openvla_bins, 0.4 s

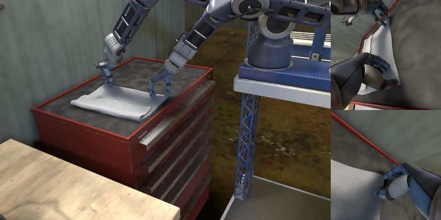R -252 -120 1298, 4 88 47, -57 -37 74, 21, tips 12 16 104, 13 62 106, 5 36 62, -9 34 55. L -21 -65 1177, 4 88 48, 100 -2 -5, 33, tips 13 -16 104, 18 -62 105, 3 -62 105, -11 -62 102. Camera 518, -4 -88 -47

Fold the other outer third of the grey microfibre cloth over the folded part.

128 131 129 128 128 128 65 128 128 128 128 128 128 128 128 128 128 128 128 128 130 129 128 128 128 80 129 121 127 128 132 128 128 130 128 129 132 128
